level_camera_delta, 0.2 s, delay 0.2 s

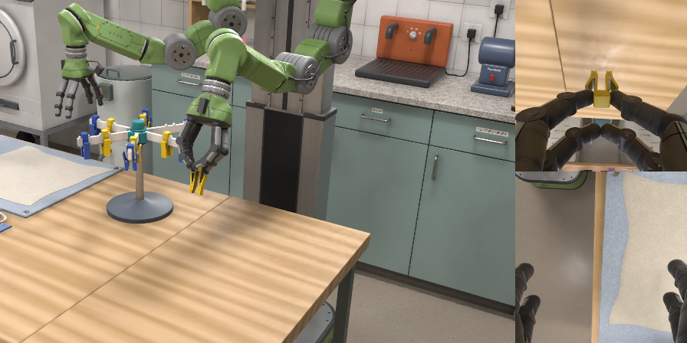R -496 577 1841, 0 100 0, -40 0 -91, 126, tips 18 -74 147, 18 74 147, -18 74 147, -18 -74 147. L -102 511 1262, -20 88 -43, 91 0 -41, 11, tips 18 14 147, 18 -13 147, -18 -7 144, -18 7 144. Base. Camera 741, 2 38 92, 100 -5 0

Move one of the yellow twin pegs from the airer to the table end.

R500500500500500500500m500500500 L551562430488480504489t500494498i500508497m500501500r500499500 B500500500
